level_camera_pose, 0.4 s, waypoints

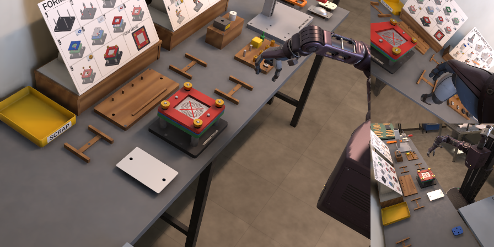R 365 891 1186, 0 100 0, -80 0 60, 43, tips 13 11 105, 20 67 105, 5 67 105, -8 34 55, -18 33 50. Base. Camera 1080, 8 69 72, 99 -11 0
R591723547500600500420500560043t500500500i500500500m500500500r500500500l500500500 B500500500

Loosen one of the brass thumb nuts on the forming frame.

R561720522500600500422500562036t500503500i500498500m500498500r500500501l500500499
